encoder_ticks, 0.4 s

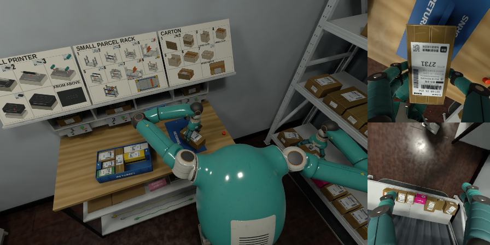R joints -42 64 66 130 -91 93 158, 199 -519 71, 0 0 -100, 87 50 0, 126, tips 0 -75 146, 12 74 147, -12 74 147. L joints 107 68 -65 131 -82 96 37, 382 154 124, 1 7 -100, 63 -78 -5, 69, tips 0 43 145, 12 -43 146, -12 -43 147. Torso joints 388. Base. Camera -365 265 1084, 67 -5 -74, -11 -99 -3
1569,2775,2798,3526,1014,3104,3842,126,0,-75,146,12,74,147,-12,74,147,3268,2817,1304,3534,1119,3140,2465,69,0,43,145,12,-43,146,-12,-43,147,388,0,0,2048

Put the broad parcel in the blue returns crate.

1569,2775,2797,3526,1013,3104,3842,126,0,-75,146,12,74,147,-12,74,147,3250,2933,1323,3574,1154,3134,2497,54,0,13,138,12,-19,143,-12,-18,143,388,0,0,2048
